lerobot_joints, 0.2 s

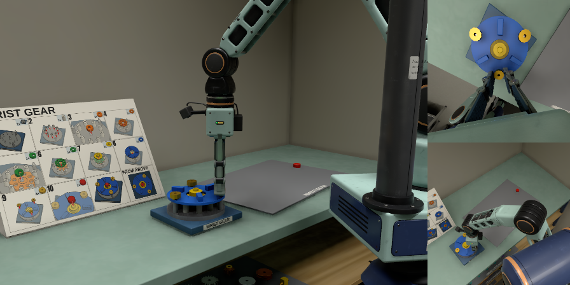R joints -45 26 11 114 -7 41 -22, 284 357 92, -1 0 -100, 99 -15 -1, 25. Torso joints 380. Base. Camera -691 492 386, 97 -12 -19, -12 -99 0
{"j1.pos": -45.0, "j2.pos": 25.8, "j3.pos": 11.1, "j4.pos": 114.1, "j5.pos": -6.7, "j6.pos": 40.7, "j7.pos": -21.6, "grip.pos": 18, "t1.pos": 380.4, "forward.pos": 0.0, "left.pos": 0.0, "turn_left.pos": 0.0}

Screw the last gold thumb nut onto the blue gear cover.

{"j1.pos": -48.8, "j2.pos": 25.9, "j3.pos": 6.4, "j4.pos": 113.6, "j5.pos": -3.9, "j6.pos": 41.0, "j7.pos": -4.3, "grip.pos": 15, "t1.pos": 380.3, "forward.pos": -0.2, "left.pos": 0.0, "turn_left.pos": 0.0}
